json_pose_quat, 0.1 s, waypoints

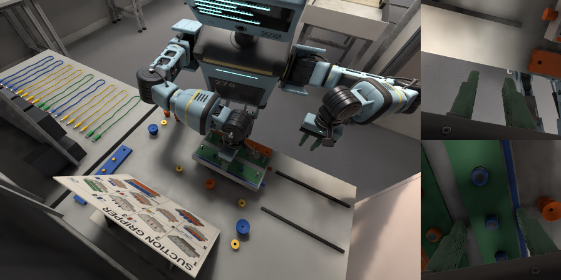R 474 64 91, 1 0 -100, 98 -21 1, 62. L 358 321 158, 0 0 -100, -21 -98 0, 30. Base. Camera 841 85 729, -56 -15 -82, -30 95 3
{"right": {"position": [0.474, 0.064, 0.091], "rotation": [0.001, 0.777, 0.630, 0.005], "gripper": 0.062}, "left": {"position": [0.358, 0.321, 0.158], "rotation": [0.001, 0.995, -0.105, -0.002], "gripper": 0.030}, "base": [0.000, 0.000, 0.000]}

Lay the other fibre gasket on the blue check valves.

{"right": {"position": [0.467, 0.061, 0.108], "rotation": [0.005, 0.777, 0.630, 0.008]}, "base": [0.000, 0.001, 0.000]}
